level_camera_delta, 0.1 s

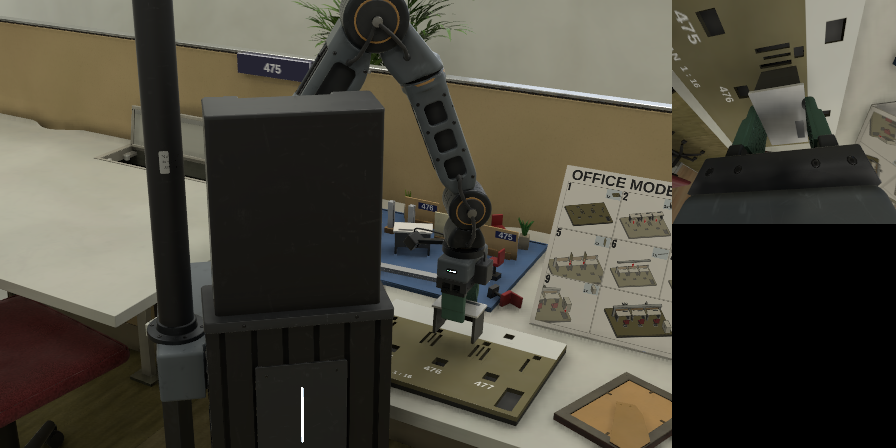R 211 720 1349, 0 100 0, 49 0 87, 47. Base. Camera 812, 0 39 92, 100 0 0

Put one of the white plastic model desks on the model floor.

R499515496500503500490 B500500500
